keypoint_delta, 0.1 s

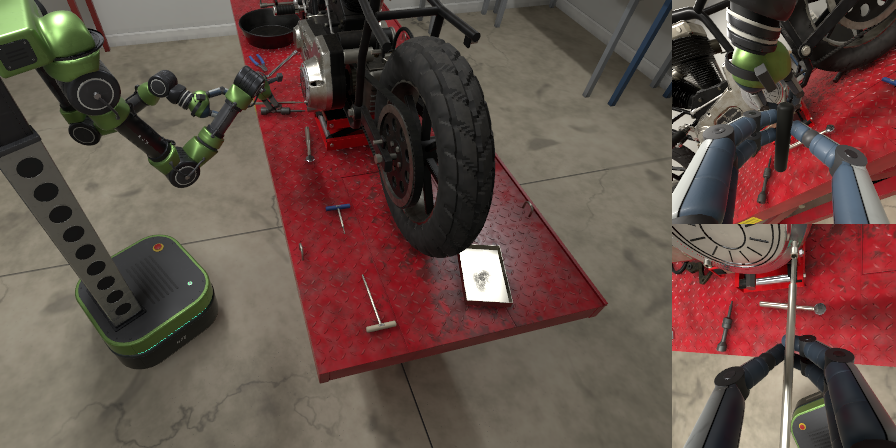R -194 933 1363, 35 87 35, 35 23 -91, 0, tips 0 -4 144, 12 6 146, -12 7 146. L -324 891 1309, 95 12 28, 12 70 -70, 11, tips 0 14 144, 12 -14 145, -12 -13 146. Base. Camera 1906, 2 76 65, 100 -2 0

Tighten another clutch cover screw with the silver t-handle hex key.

R500500500t500501499i500498499m500500500 L500501501500492508502507493t500481492i500517492m500518492 B500500500
